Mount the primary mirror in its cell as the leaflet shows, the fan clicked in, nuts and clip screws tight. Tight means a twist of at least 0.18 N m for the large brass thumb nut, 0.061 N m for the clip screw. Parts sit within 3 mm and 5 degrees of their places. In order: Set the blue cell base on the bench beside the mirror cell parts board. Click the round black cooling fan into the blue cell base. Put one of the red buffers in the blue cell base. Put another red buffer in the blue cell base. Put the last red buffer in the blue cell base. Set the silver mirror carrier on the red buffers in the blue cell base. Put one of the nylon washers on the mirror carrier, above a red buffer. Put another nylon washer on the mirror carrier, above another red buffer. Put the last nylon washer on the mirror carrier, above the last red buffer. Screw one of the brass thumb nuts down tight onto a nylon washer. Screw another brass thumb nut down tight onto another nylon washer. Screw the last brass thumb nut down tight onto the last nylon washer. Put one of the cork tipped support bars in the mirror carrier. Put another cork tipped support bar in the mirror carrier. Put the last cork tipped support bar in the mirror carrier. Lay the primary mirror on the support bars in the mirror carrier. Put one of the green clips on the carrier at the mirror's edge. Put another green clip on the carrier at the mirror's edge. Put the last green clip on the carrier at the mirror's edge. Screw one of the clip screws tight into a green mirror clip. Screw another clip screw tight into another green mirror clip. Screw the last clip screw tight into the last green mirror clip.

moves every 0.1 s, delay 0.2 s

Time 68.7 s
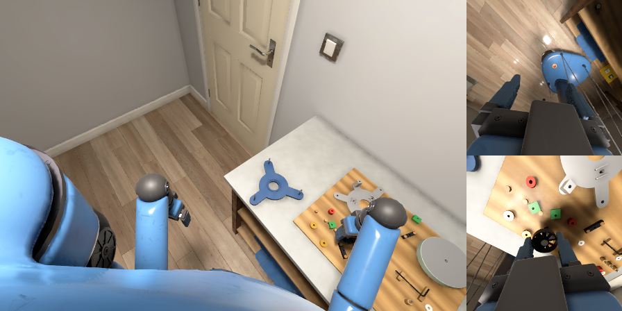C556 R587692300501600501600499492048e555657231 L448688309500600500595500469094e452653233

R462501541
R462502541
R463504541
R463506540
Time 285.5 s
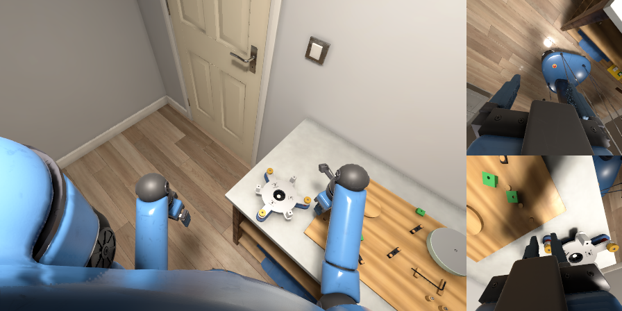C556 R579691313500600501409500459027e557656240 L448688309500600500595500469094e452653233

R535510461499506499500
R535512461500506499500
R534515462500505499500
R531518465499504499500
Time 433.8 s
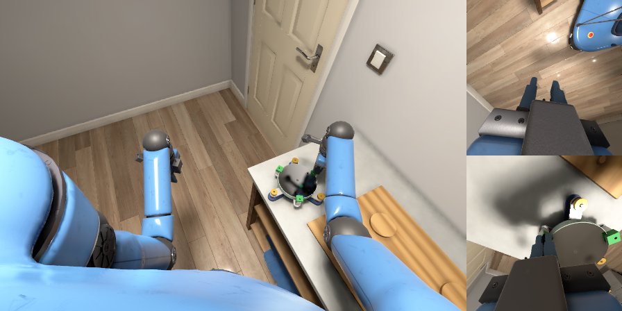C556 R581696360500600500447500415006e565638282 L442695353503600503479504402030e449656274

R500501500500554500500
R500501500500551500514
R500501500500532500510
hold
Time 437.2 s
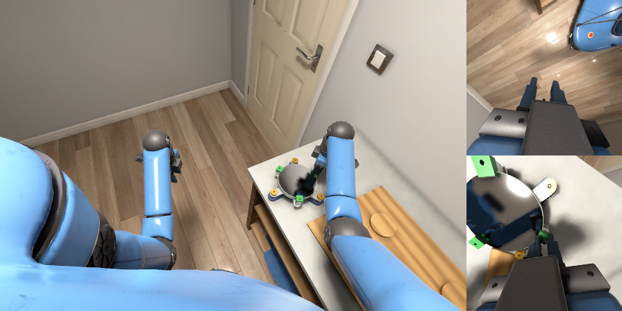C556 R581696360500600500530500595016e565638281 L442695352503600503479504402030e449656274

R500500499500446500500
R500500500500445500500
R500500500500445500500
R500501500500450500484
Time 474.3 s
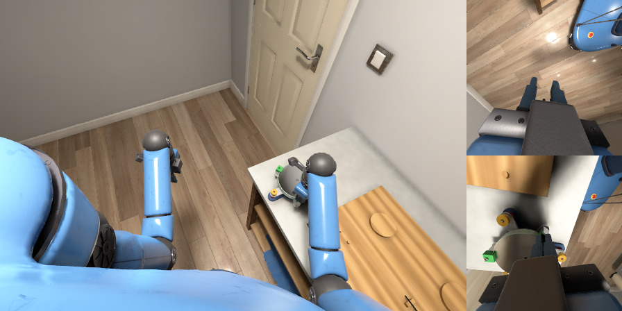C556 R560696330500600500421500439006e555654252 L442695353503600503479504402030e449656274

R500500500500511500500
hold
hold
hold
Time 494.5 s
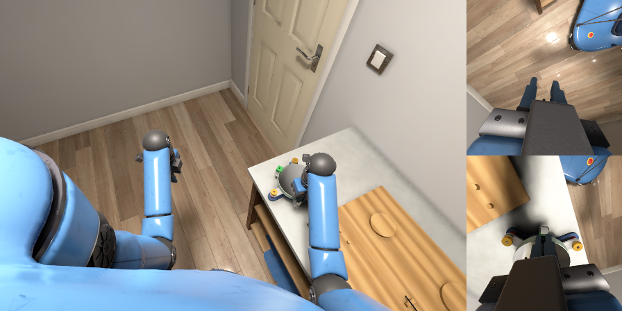C556 R560696330500600500402500482007e555654252 L442695353503600503479504402030e449656274

hold
hold
R503492498
R509486494
R523488484500499500500
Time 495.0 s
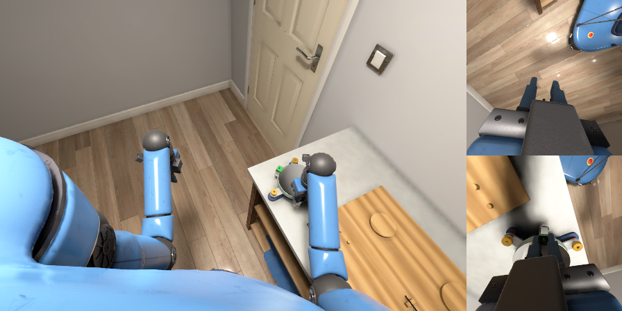C556 R560696330500600500402500482017e555654252 L442695352503600503479504402030e449656274

R536494474500498500503
R540496466500497500500
R540497462500495500500
R539498460500494499500
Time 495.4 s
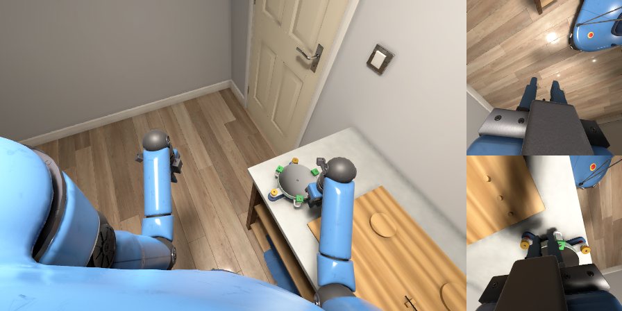C556 R574691319500600500402500479020e557655245 L442695352503600503479504402030e449656274

R537499459501493499500
R535499458501493499500
R535500457500493498500
R535501456499492499500
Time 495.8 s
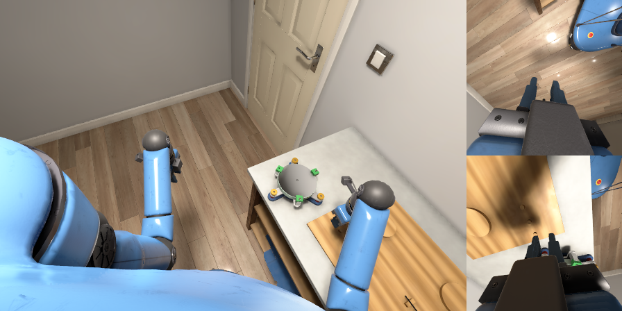C556 R588691304500600502404500470020e557657236 L442695353503600503479504402030e449656274

R534501455499492500500
R533501455499493499500
R533502455498493499500
R532503454498493499500
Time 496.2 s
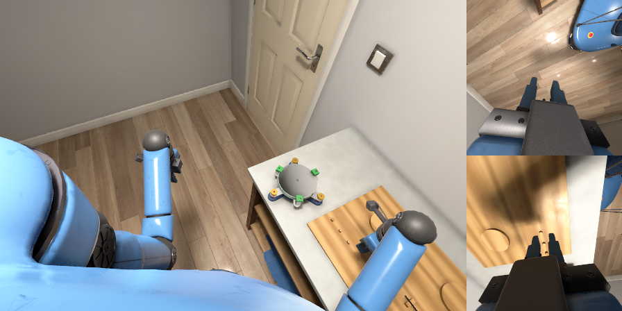C556 R605691282500600502409501459020e553657226 L442695353503600503479504402030e449656274

R531504454498492500500
R530504453499492500500
R530505453499493500500
R529506452499493499500
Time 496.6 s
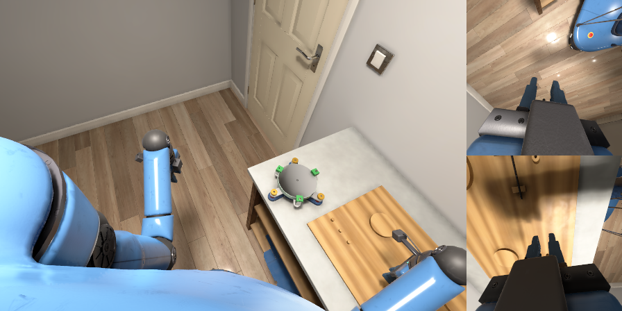C556 R619692262500600501414500448020e551657226 L442695353503600503479504402030e449656274

R528507452499493499500
R527508451499493499500
R525510451499493499500
R522513451499494500500
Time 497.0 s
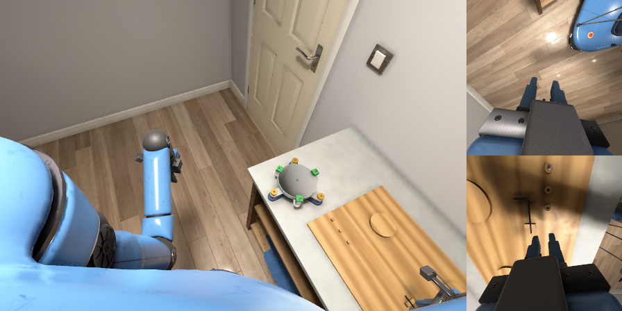C556 R629695243500600501420500441020e553657227 L442695353503600503479504402030e449656274

R519514453499495500500
R512514463499496499500
R506512474
R502507486499499500500
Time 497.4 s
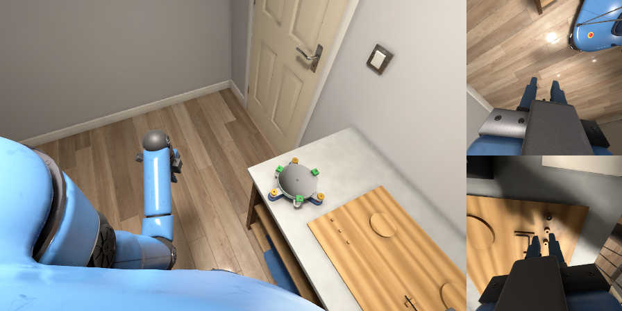C556 R638701222500600501425501434020e560657227 L442695353503600503479504402030e449656274

hold
hold
hold
hold
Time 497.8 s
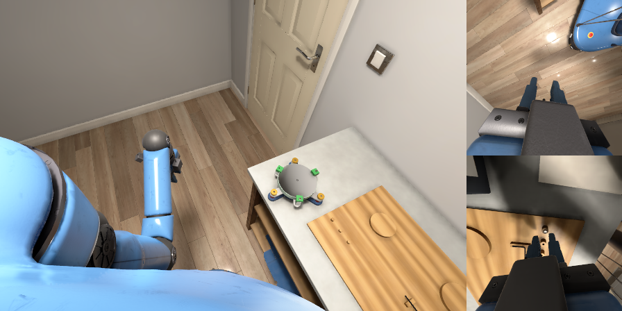C556 R639703218500600500426500433020e561657226 L442695353503600503479504402030e449656274

hold
hold
R500503498500489500500
R501506497500478500500
R501508496500475500500
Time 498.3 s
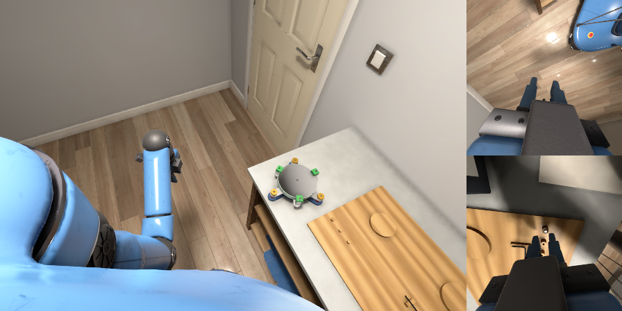C556 R639703218500600500428500431020e560657226 L442695353503600503479504402030e449656274

R502507496500476500500
R501508497500485500500
R500508499
R500507500
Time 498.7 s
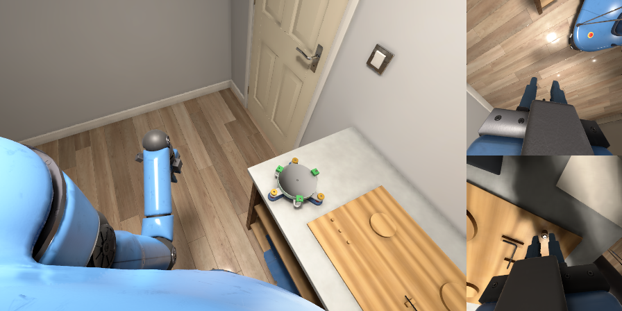C556 R639707216500600500457500410020e561657226 L442695353503600503479504402030e449656274

R500506500500500500480
hold
hold
hold
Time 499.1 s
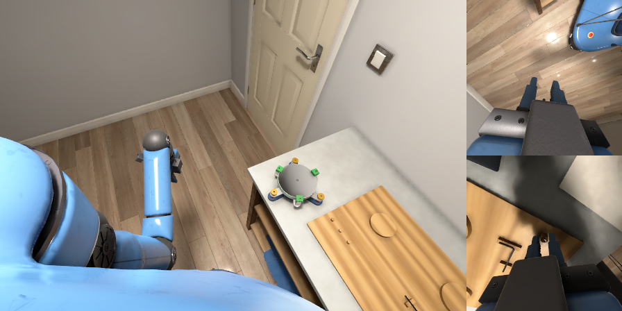C556 R640710216500600500458500409020e561657226 L442695353503600503479504402030e449656274

hold
hold
hold
hold
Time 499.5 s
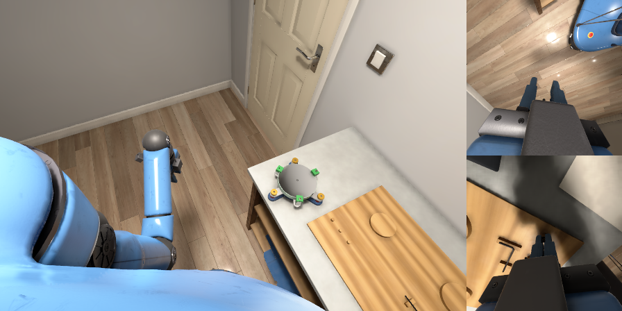C556 R640710216500600500458500409006e561657226 L442695353503600503479504402030e449656274

R500491500
R499481502
R497477513
R495478525
R489481536500499500500
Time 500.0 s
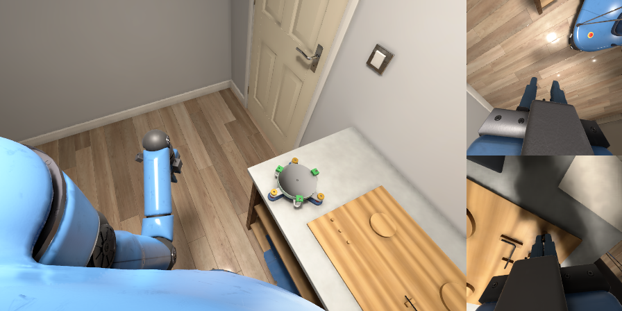C556 R639706216500600500458500409006e560657226 L442695353503600503479504402030e449656274

R484484545
R480487548500498500500
R478489548
R477491547501498501500
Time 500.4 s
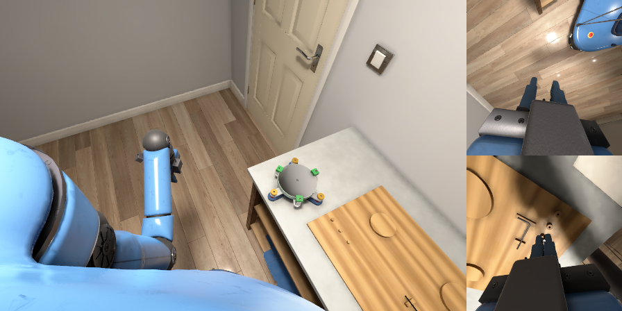C556 R634696234501600499459499409006e556657227 L442695353503600503479504402030e449656274

R476493547501497500500
R475494547501497500500
R475494547502497500500
R474495547502497500500
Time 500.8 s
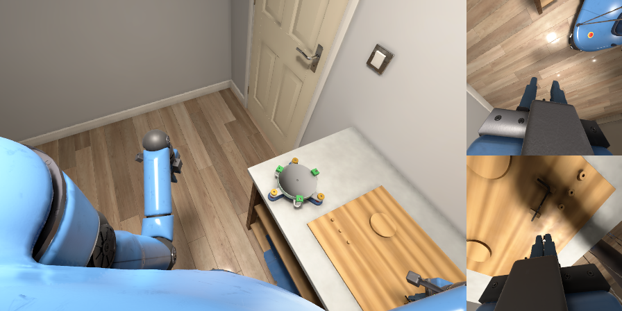C556 R623693255501600499462499407006e552657226 L442695353503600503479504402030e449656274

R473496547502497499500
R473496547502497499500
R473497546502497500500
R472497546502497500500
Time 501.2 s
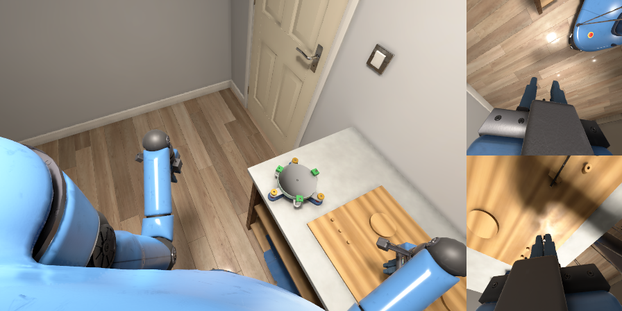C556 R612690276503600501467501406006e553657227 L442695353503600503479504402030e449656274

R472497546502497500500
R472498546501497501500
R470499546500497502500
R470498545500497502500
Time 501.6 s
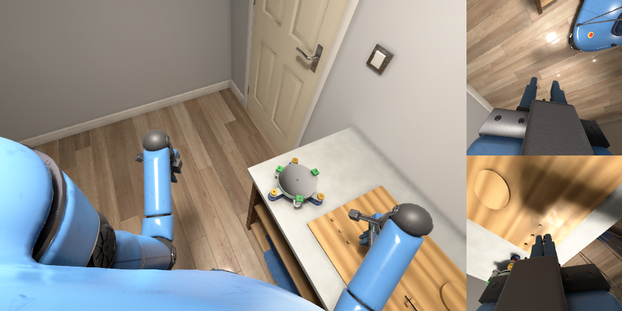C556 R599689296503600502471503404006e557657233 L442695353503600503479504402030e449656274

R470498545501497501500
R469499544500497501500
R469499543498497502500
R468499544498496501500
